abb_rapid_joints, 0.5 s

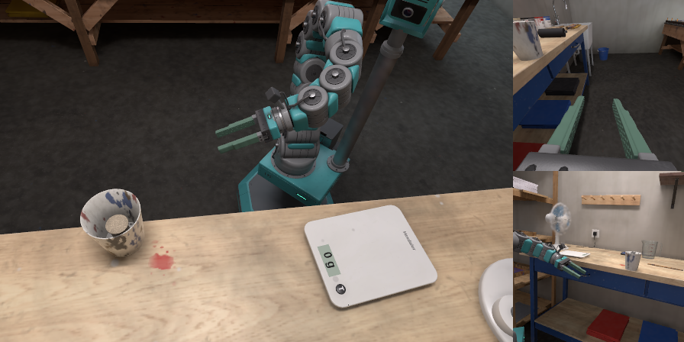R joints -41 -8 -3 32 -66 25 -73, 436 -50 872, 70 -61 -36, -69 -71 -13, 48. Torso joints 196. Camera 851 291 1476, -52 -29 -80, -59 80 9
MoveAbsJ [-41.1,-8.4,-2.8,32.2,-66.3,24.9,-73.2], vmax, fine, tool0;
g_MoveTo 47.8;
Set_torso [195.7];

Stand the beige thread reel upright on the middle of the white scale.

MoveAbsJ [-33.9,-5.3,6.9,25.7,-74.5,24.1,-98.7], vmax, fine, tool0;
g_MoveTo 38.4;
